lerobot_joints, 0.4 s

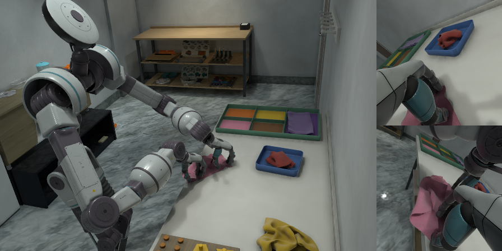R joints 48 32 -65 116 32 -62 19, 512 71 21, 2 2 -100, 61 79 3, 40, tips 22 27 152, 30 86 154, 6 89 154. L joints 49 38 -56 108 11 -97 90, 649 195 21, 0 0 -100, -77 -64 0, 48, tips 21 -24 153, 30 -92 155, 6 -92 154. Torso joints 531. Base. Camera 842 -1306 1024, -21 87 -45, 98 20 -7
{"right_j1.pos": 47.8, "right_j2.pos": 32.4, "right_j3.pos": -64.8, "right_j4.pos": 116.3, "right_j5.pos": 31.8, "right_j6.pos": -61.9, "right_j7.pos": 18.8, "right_grip.pos": 34, "right_thumb_x.pos": 21.6, "right_thumb_y.pos": 27.5, "right_thumb_z.pos": 152.4, "right_index_x.pos": 29.7, "right_index_y.pos": 86.5, "right_index_z.pos": 153.9, "right_middle_x.pos": 5.9, "right_middle_y.pos": 89.2, "right_middle_z.pos": 153.9, "left_j1.pos": 48.7, "left_j2.pos": 38.0, "left_j3.pos": -55.9, "left_j4.pos": 108.2, "left_j5.pos": 11.4, "left_j6.pos": -97.1, "left_j7.pos": 90.4, "left_grip.pos": 40, "left_thumb_x.pos": 21.1, "left_thumb_y.pos": -23.9, "left_thumb_z.pos": 152.9, "left_index_x.pos": 29.8, "left_index_y.pos": -91.9, "left_index_z.pos": 154.6, "left_middle_x.pos": 5.9, "left_middle_y.pos": -92.3, "left_middle_z.pos": 154.4, "t1.pos": 530.5, "forward.pos": 0.0, "left.pos": 0.0, "turn_left.pos": 0.0}

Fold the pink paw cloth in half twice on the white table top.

{"right_j1.pos": 48.8, "right_j2.pos": 31.7, "right_j3.pos": -65.3, "right_j4.pos": 115.7, "right_j5.pos": 32.7, "right_j6.pos": -64.2, "right_j7.pos": 18.8, "right_grip.pos": 18, "right_thumb_x.pos": 22.0, "right_thumb_y.pos": 38.0, "right_thumb_z.pos": 151.6, "right_index_x.pos": 29.2, "right_index_y.pos": 79.6, "right_index_z.pos": 153.5, "right_middle_x.pos": 5.9, "right_middle_y.pos": 82.7, "right_middle_z.pos": 152.7, "left_j1.pos": 48.7, "left_j2.pos": 37.9, "left_j3.pos": -55.9, "left_j4.pos": 107.9, "left_j5.pos": 11.7, "left_j6.pos": -97.0, "left_j7.pos": 90.3, "left_grip.pos": 41, "left_thumb_x.pos": 22.1, "left_thumb_y.pos": -23.3, "left_thumb_z.pos": 153.5, "left_index_x.pos": 29.9, "left_index_y.pos": -92.9, "left_index_z.pos": 154.6, "left_middle_x.pos": 6.0, "left_middle_y.pos": -91.9, "left_middle_z.pos": 154.4, "t1.pos": 530.2, "forward.pos": 0.1, "left.pos": -0.1, "turn_left.pos": 0.0}
